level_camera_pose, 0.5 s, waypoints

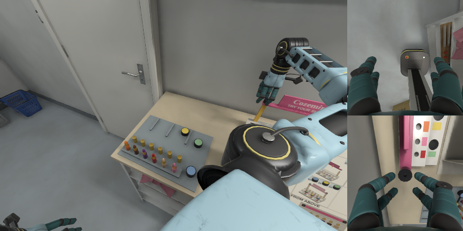R 412 392 509, 0 100 0, -40 0 -91, 37, tips 19 -27 131, 19 26 131, -19 24 130, -19 -24 130. L -352 549 13, 0 100 0, 64 0 77, 112, tips 19 66 131, 19 -66 131, -19 -66 131, -19 66 131. Base. Head -50 45. Camera 611, 0 70 71, 100 0 0
R603598377500600500460500409037t500500500i500500500m500500500r500500500 L412637253500600500564500577112t500500500i500500500m500500500r500500500 B500500500 E500500

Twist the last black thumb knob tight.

R604598372500600500570500428037t500501500m500501500r500498500
